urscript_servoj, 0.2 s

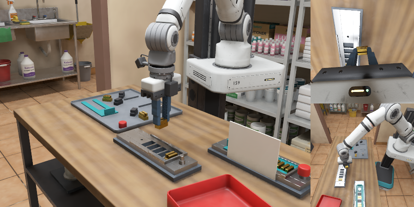R joints 49 46 84 0 50 -76, 471 -467 965, -1 0 -100, -46 89 1, 26. Torso joints 580. Base. Camera 1274 -756 1316, -89 30 -34, 32 95 0
servoj([0.8472, 0.8098, 1.4626, -0.0076, 0.8757, -1.3250])
rq_move(194)
set_torso([0.580])
set_base([0.000, 0.000, 0.0000])

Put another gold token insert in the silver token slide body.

servoj([0.7988, 0.9226, 1.2346, -0.0011, 0.9834, -1.1824])
rq_move(212)
set_base([0.000, 0.000, -0.0003])
